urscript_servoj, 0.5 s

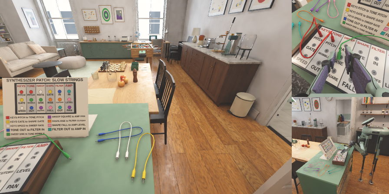R joints -114 66 44 102 112 91 0, 462 574 116, 61 37 -70, 52 -86 0, 24. Torso joints 587. Base. Head -1 31. Camera 246 -2 490, 86 -2 -51, -2 -100 0
servoj([-1.9848, 1.1594, 0.7660, 1.7785, 1.9478, 1.5932, 0.0078])
rq_move(204)
set_torso([0.587])
set_base([0.000, 0.000, 0.0000])
set_head([-0.0230, 0.5410])

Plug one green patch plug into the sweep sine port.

servoj([-1.7835, 1.6727, 1.0708, 1.2156, 1.6481, 1.8780, 0.0052])
